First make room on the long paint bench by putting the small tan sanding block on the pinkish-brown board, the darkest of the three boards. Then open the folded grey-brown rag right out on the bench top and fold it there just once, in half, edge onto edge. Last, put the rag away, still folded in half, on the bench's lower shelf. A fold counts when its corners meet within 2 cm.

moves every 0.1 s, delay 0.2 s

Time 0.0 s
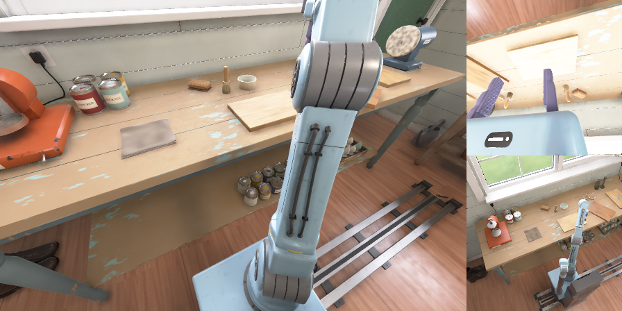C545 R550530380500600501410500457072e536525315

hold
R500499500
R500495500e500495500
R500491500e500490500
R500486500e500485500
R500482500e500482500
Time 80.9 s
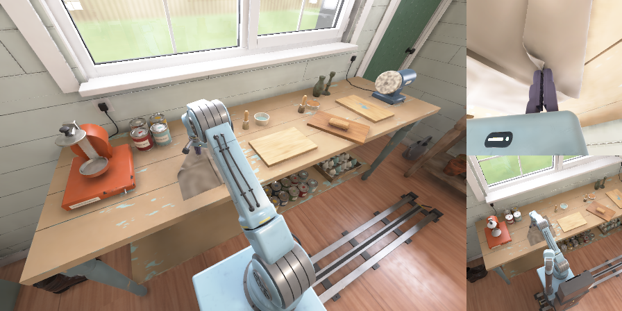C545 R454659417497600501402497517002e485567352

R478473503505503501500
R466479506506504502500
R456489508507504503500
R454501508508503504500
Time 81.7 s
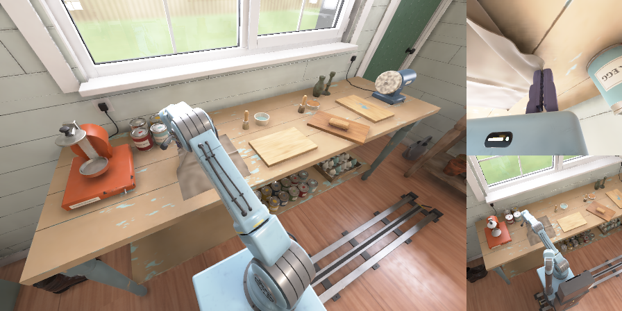C545 R429651421492598517404488525002e474571347

R492505501501501501500
hold
hold
hold
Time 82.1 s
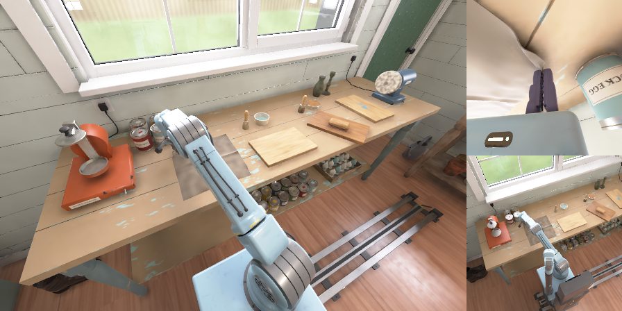C545 R423656422490597520405485526002e469578348

R500500501500500500512
R499498501500500500521
R497497501
R496495501500500500518
R495490500
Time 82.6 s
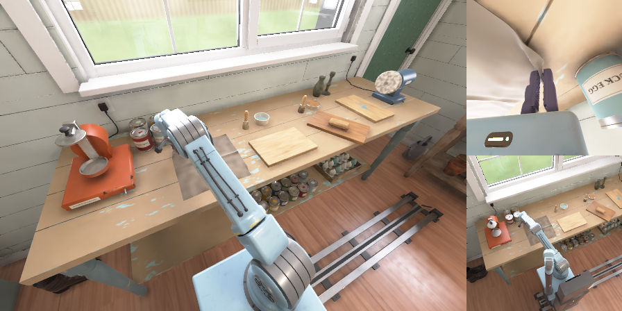C545 R423655422490597520405485526018e469578348

R495484499500500500504
R499479497
R503476495
R505479494
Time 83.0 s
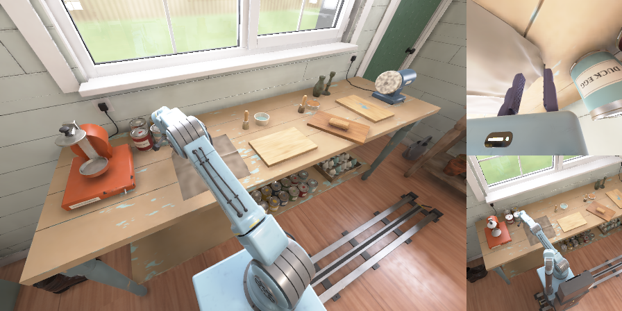C545 R421651422490597520405485526034e469577347

R503485495
hold
R501498500500500500503
hold
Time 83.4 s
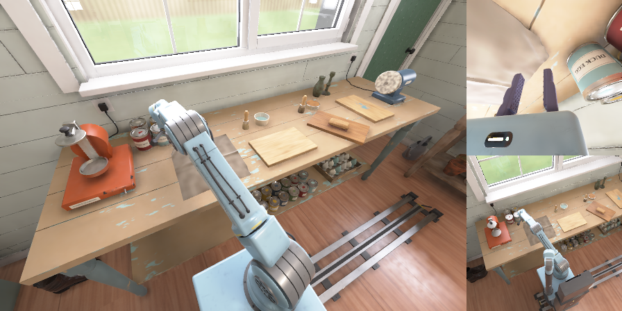C545 R422642420490597520405485526034e470570344

R500500500
hold
hold
hold
R503500492500496499500
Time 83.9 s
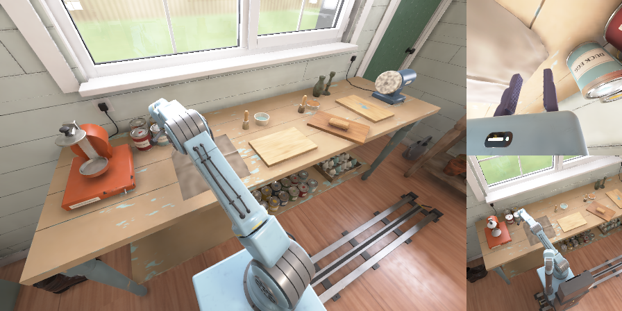C545 R422642420490597520405485526037e470570344

R505500483499491498500
R507500475499486498500
R509501471499484498500
R511501467499483497500
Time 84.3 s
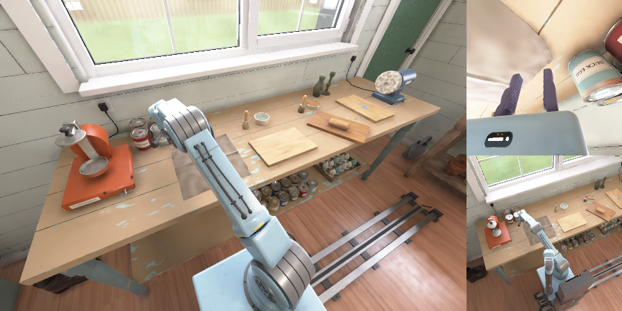C545 R424642414490598518402487514037e472564341

R511501466498482497500
R511501466498481497500
R511501466498482497500
R511501465499482497500
